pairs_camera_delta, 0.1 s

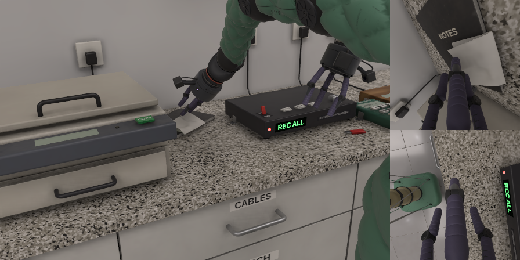R 299 -59 938, -38 89 24, -66 -44 61, 60. L -29 -68 1208, -52 53 67, 60 79 -15, 28. Camera 454, -4 -93 -38

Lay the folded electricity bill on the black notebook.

R: position x=+0 y=+0 z=+0 | L: position x=-1 y=+8 z=+15 rotation rx=+3.0 ry=-1.6 rz=+3.5
